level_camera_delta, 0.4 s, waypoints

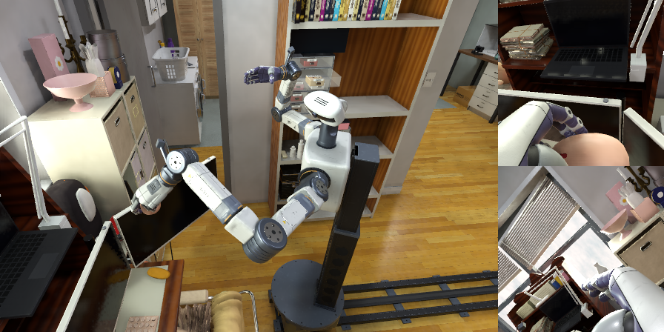R 42 372 1178, -35 8 -93, -93 -12 34, 96, tips 15 -12 123, 21 106 124, 4 106 125, -13 107 122, -28 104 102. L -325 615 660, -23 91 35, 78 -4 63, 59, tips 15 -10 124, 24 -82 125, 6 -85 125, -10 -42 56, -22 -42 51. Base. Camera 1118, 0 58 82, 100 0 0

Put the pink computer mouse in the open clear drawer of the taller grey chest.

R500500500 L509406564497553501485t501478497i499512499m500512498r500500500l501500501 B500500500
